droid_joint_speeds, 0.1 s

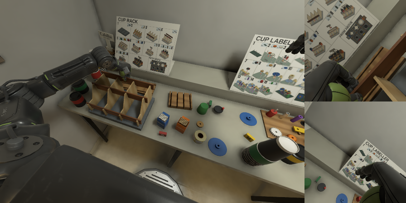R joints 93 47 -46 105 -109 112 -134, 476 -240 433, 0 0 -100, 100 0 0, 96, tips 15 -12 123, 21 106 124, 4 106 125, -13 107 122, -28 104 102. L joints 51 65 -50 104 54 -65 24, 528 348 151, 3 12 -99, -98 18 -1, 0, tips 15 -40 125, 21 -55 126, 4 -53 125, -13 -50 122, -27 -52 109. Torso joints 420. Base. Head 20 52. Camera 93 27 602, 58 21 -79, 34 -94 0

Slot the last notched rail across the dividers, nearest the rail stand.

[0.00, 0.00, 0.00, 0.00, 0.00, 0.00, 0.00, 0.00, 0.000, 0.000, 0.000, 0.000, 0.000, 0.000, 0.000, 0.000, 0.000, 0.000, 0.000, 0.000, 0.000, 0.000, 0.000, -0.04, -0.01, -0.01, -0.01, -0.03, 0.04, 0.01, 1.00, 0.000, 0.000, 0.000, 0.000, 0.000, 0.000, 0.000, 0.000, 0.000, 0.000, 0.000, 0.000, 0.000, 0.000, 0.000, 0.000, 0.000, 0.000, 0.00, 0.00, 0.00]
